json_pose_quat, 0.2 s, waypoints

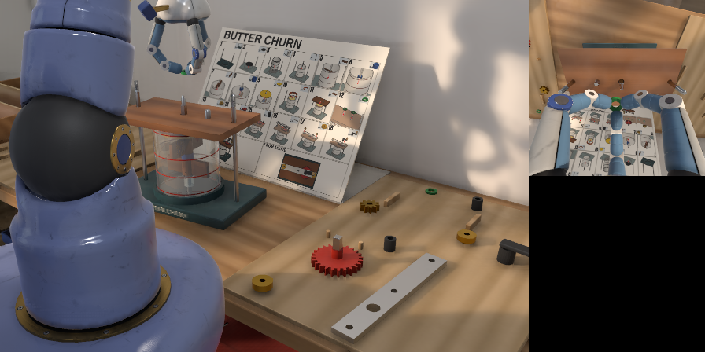R 456 264 243, 0 0 -100, 34 94 0, 16, tips 0 -17 132, 13 7 132, -14 7 132. Base. Camera -228 -477 475, 71 59 -39, 64 -77 -1
{"arm": {"position": [0.456, 0.264, 0.243], "rotation": [0.000, 0.174, 0.985, 0.000], "gripper": 0.016, "thumb": [0.000, -0.017, 0.132], "index": [0.013, 0.007, 0.132], "middle": [-0.014, 0.007, 0.132]}, "base": [0.000, 0.000, 0.000]}

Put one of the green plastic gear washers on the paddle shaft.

{"arm": {"position": [0.453, 0.272, 0.238], "rotation": [0.000, 0.174, 0.985, 0.001], "gripper": 0.001, "thumb": [0.000, -0.013, 0.130], "index": [0.009, 0.005, 0.130], "middle": [-0.010, 0.005, 0.130]}}
